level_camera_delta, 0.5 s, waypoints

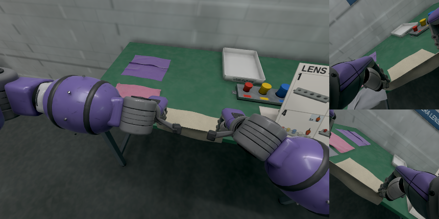R 193 438 271, 2 99 11, 21 -11 97, 0, tips 17 42 124, 25 49 125, 6 46 125, -11 43 56. L -13 423 306, 3 99 11, -21 11 -97, 0, tips 16 -41 125, 24 -47 125, 6 -48 126, -10 -43 56. Base. Head 12 50. Camera 541, 0 77 64, 100 0 0

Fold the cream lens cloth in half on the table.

R508507533492499502501t505542472i490477488m497479485r500500500 L512502549493501501501t506456472i492521488m497522484r500500500 B500500500
